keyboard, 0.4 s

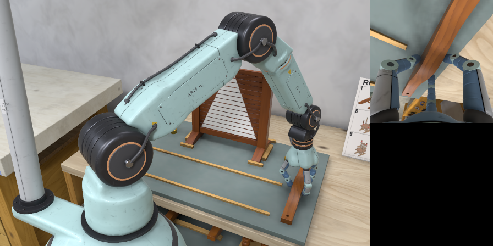R 352 738 861, 10 99 -5, 88 -11 -47, 52, tips 0 -34 146, 29 17 147, -30 17 147. Base. Camera 787, -1 50 87, 100 3 0

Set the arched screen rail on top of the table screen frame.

> x49 thumb 0 18 -9 index -22 -13 -13 middle 22 -13 -13
